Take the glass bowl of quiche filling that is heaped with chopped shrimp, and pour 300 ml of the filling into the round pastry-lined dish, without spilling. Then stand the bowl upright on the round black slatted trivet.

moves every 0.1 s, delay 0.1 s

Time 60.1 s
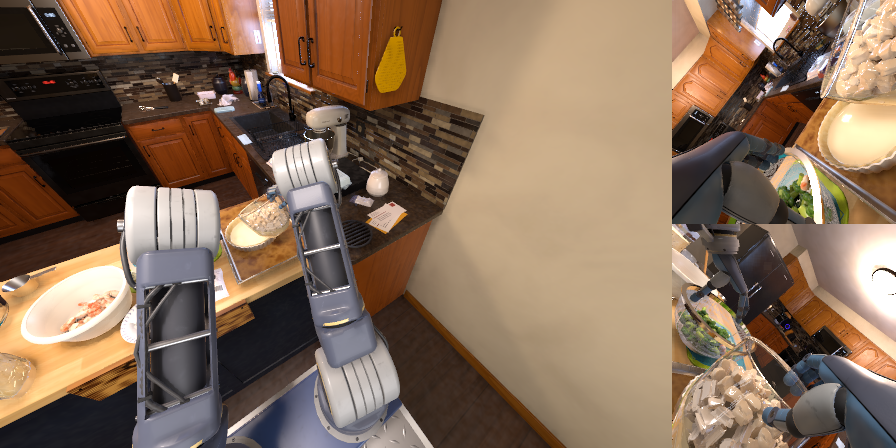C543 R447629415456589511415455527025t512533605i519571592m504571594r488570592e485551340 L388639386492597524531526408081t513510603i518411604m503411605r489410602e444551306

R520490503502503504500
R524489504502504504500
R527490504502504505500
R531491504502504504500
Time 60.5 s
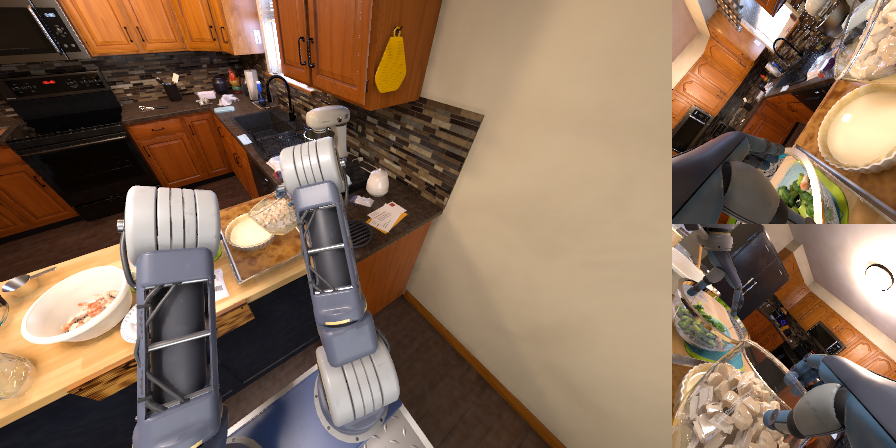C543 R456628417457589513416455531027t510532605i519571592m504571594r488570592e488551341 L388639386492597524531526408081t513510603i518411604m503411605r489410602e444551306

R533491505502505504500
R535491506502506504500
R536492506502505504500
R537494506503505504500
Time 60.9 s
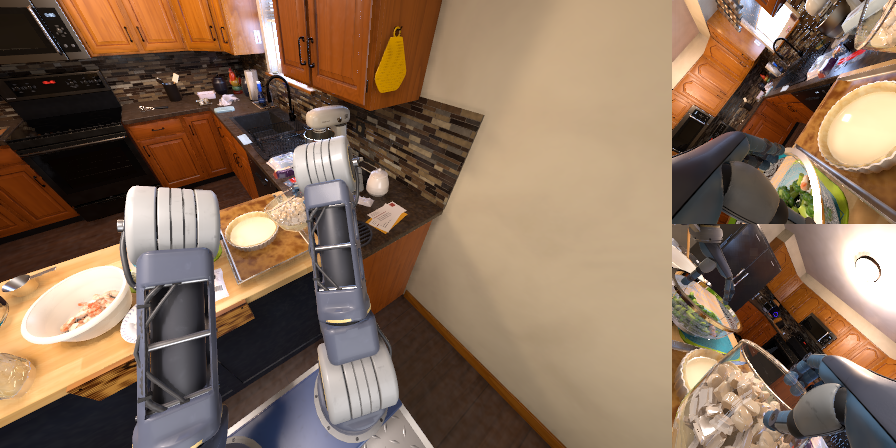C543 R470627420457589515419455537027t510532605i519571592m504571594r488570592e494550342 L388639386492597524531526408081t513510603i518411604m503411605r489410602e444551306

R537496506503506504500
R537498507502506504500
R537500507502505504500
R537502506503505504500
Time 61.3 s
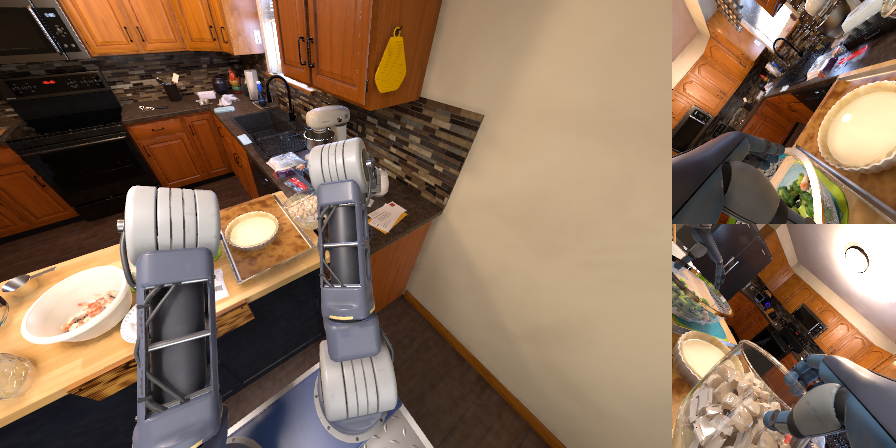C543 R486629423459589518422455543027t510532605i519571592m504571594r488570592e500552344 L388639386492597524531526408081t513510603i518411604m503411605r489410602e444551306

R536502506503505503500
R536502506503506503500
R536503506503506504500e513513510
R535504506503505504500e513514510
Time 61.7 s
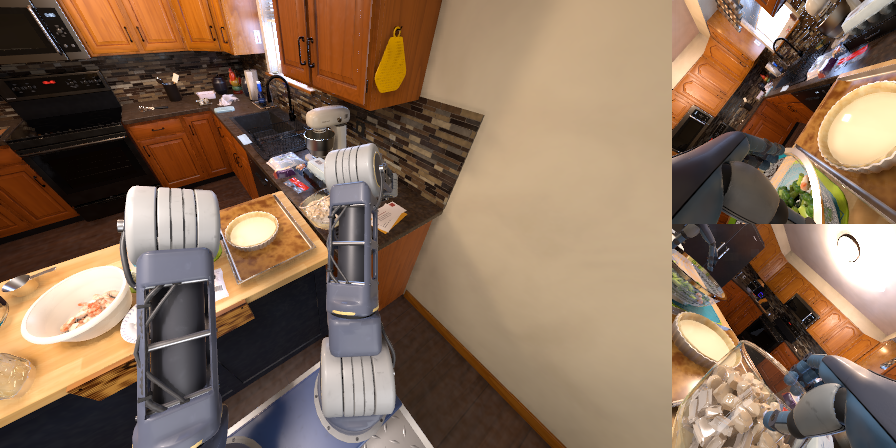C543 R502633427460589522426455549027t510532605i519571592m504571594r488570592e507556348 L388639386492597524531526408081t513510603i518411604m503411605r489410602e444551306

R533504506503505503500e516513509
R531503505504505503500e518511506
R528502504504504503500e517510505
R523501504504504503500e515509505
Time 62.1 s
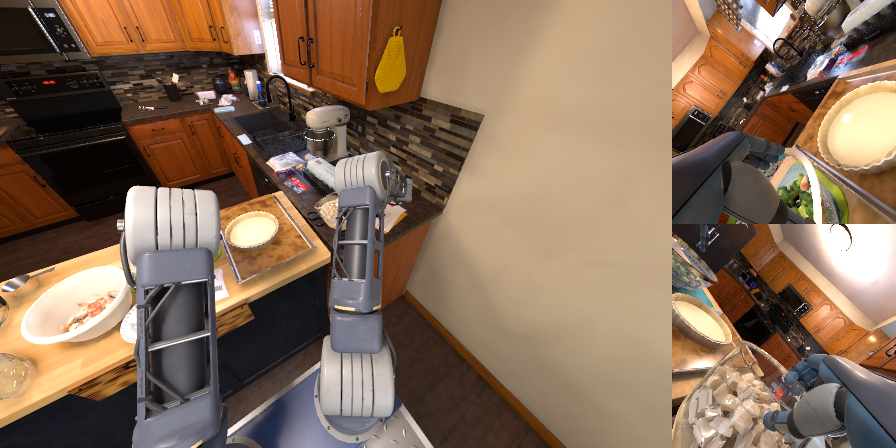C543 R516638430462589524429455554027t509531605i519571592m504571594r488570592e512562352 L388639386492597524531526408081t513510603i518411604m503411605r489410602e444551306

R520500503504503503500e513508504
R517499502504503503500e512507503
R513497501e511505501
R507495500e508503500
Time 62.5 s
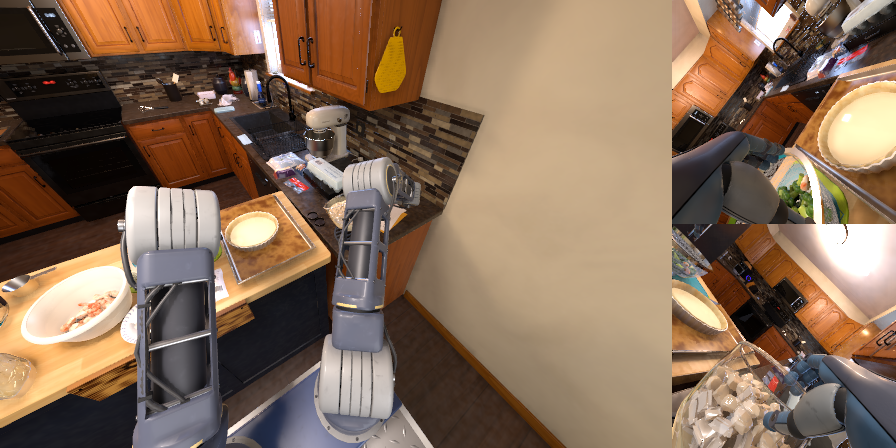C543 R524641431463589526431455557028t509531605i519571592m504571594r488570592e517567354 L388640386492597524531526408081t513510603i518411604m503411605r489410602e444551306

R503493499e505500499
Re503499499
Re503499499 L500499498
Re503499499
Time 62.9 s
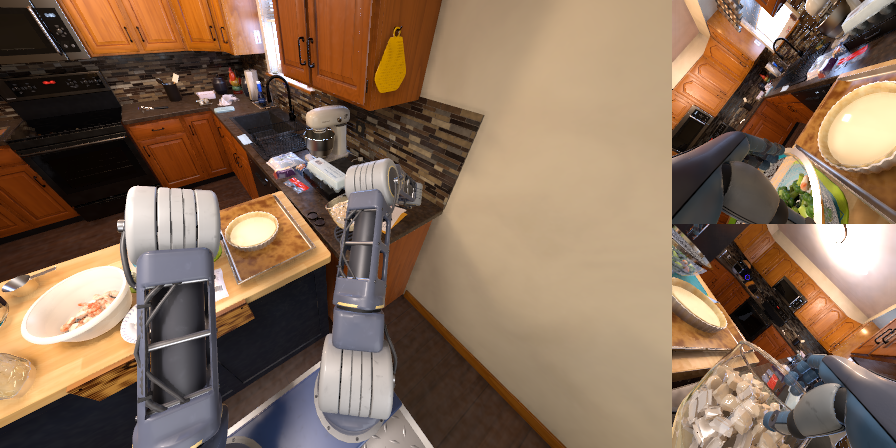C543 R525642432463589526432455557028t510531605i519571592m504571594r488570592e518568355 L388640386492597524531526408081t513510603i518411604m503411605r489410602e444551306

Re503499499
Re503498498
hold
hold
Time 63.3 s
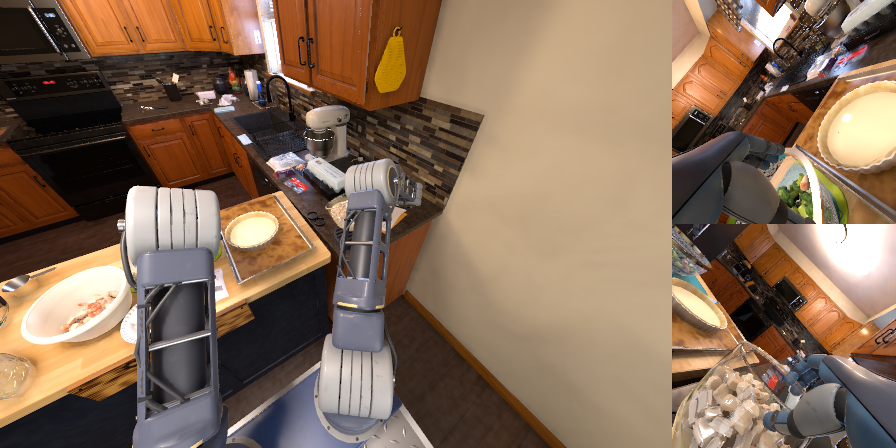C543 R525642432463589526432455557028t510531605i519571592m504571594r488570592e518568355 L388640386492597524531526408081t513510603i518411604m503411605r489410602e444551306

hold
hold
hold
R501492498
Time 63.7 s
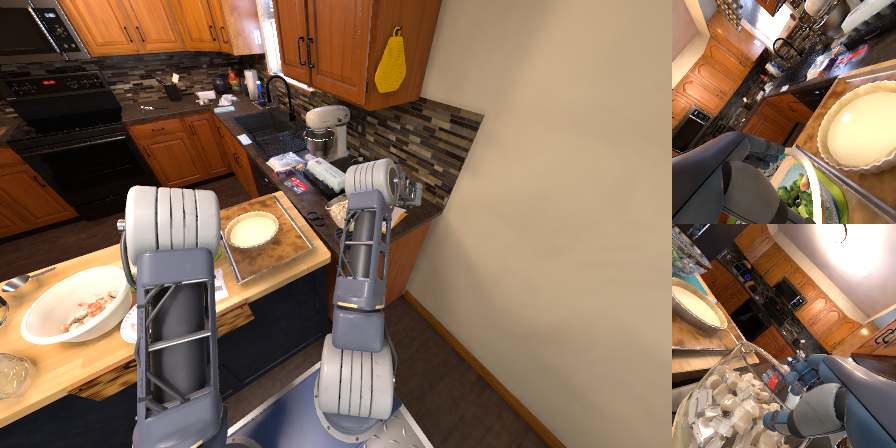C543 R525642432463589526432455557028t510531605i519571592m504571594r488570592e518568355 L388640386492597524531526408081t513510603i518411604m503411605r489410602e444551306

hold
hold
hold
hold
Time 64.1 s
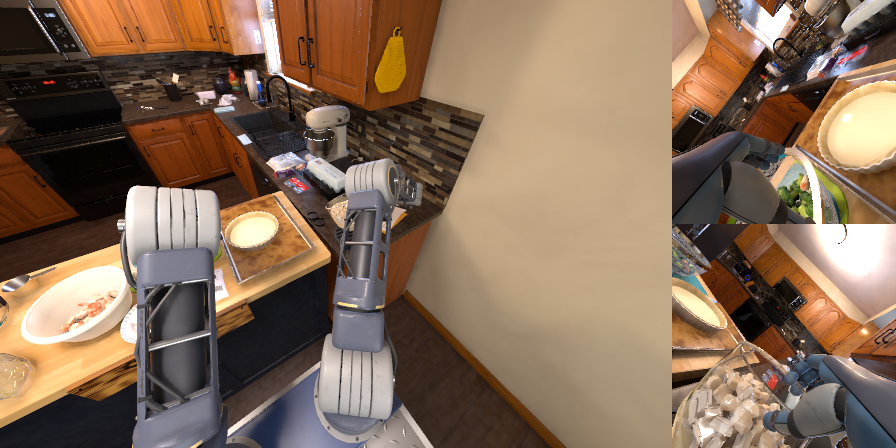C543 R525642432463589526432455557028t510531605i519571592m504571594r488570592e518568355 L388640386492597524531526408081t513510603i518411604m503411605r489410602e444551306

hold
hold
hold
hold
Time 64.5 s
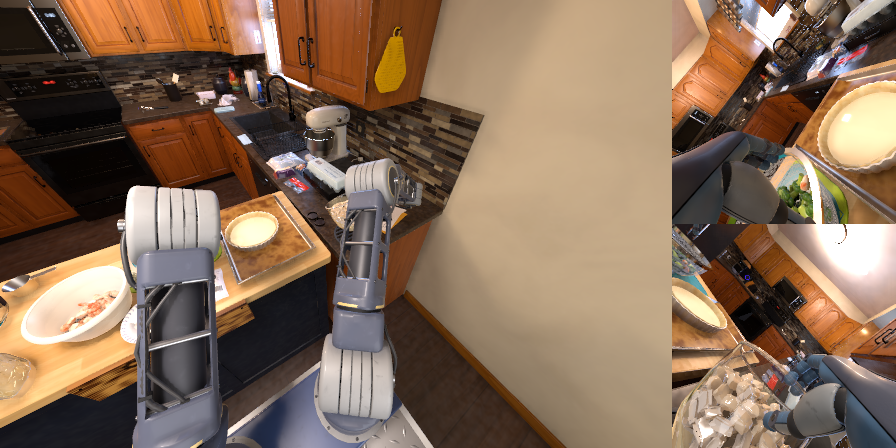C543 R525642432463589526432455557028t510531605i519571592m504571594r488570592e518568355 L388640386492597524531526408081t513510603i518411604m503411605r489410602e444551306

hold
hold
hold
hold
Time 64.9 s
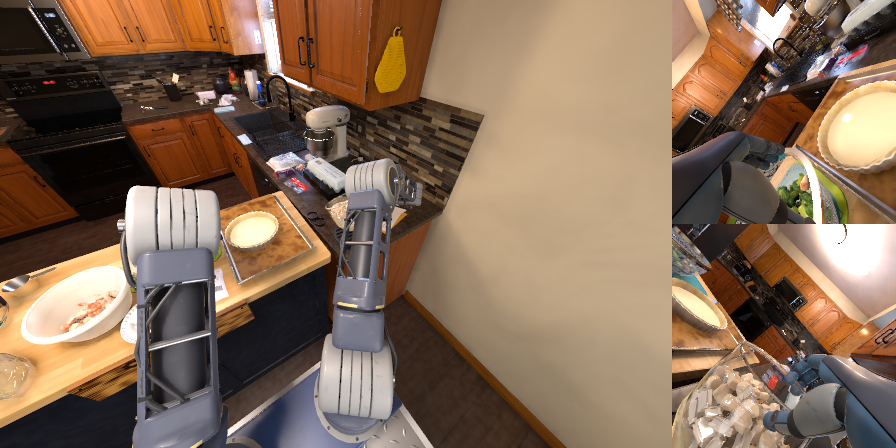C543 R525642432463589526432455557028t510531605i519571592m504571594r488570592e518568355 L388640386492597524531526408081t513510603i518411604m503411605r489410602e444551306

hold
hold
hold
hold
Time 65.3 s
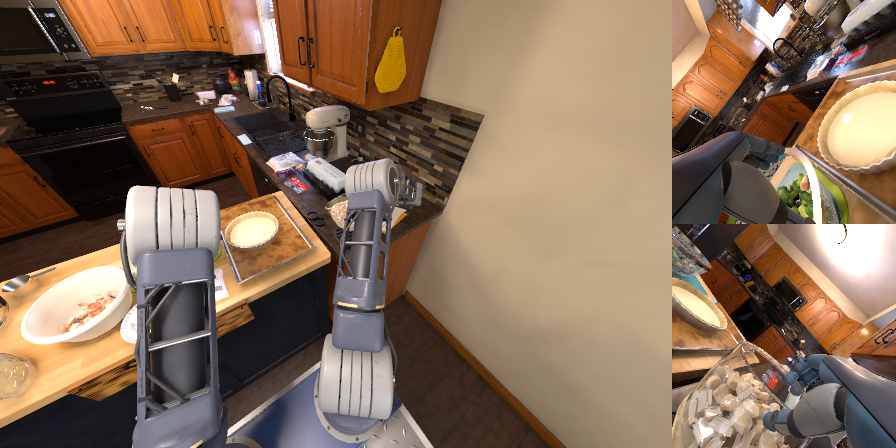C543 R525642432463589526432455557028t510531605i519571592m504571594r488570592e518568355 L388640386492597524531526408081t513510603i518411604m503411605r489410602e444551306

hold
hold
hold
hold
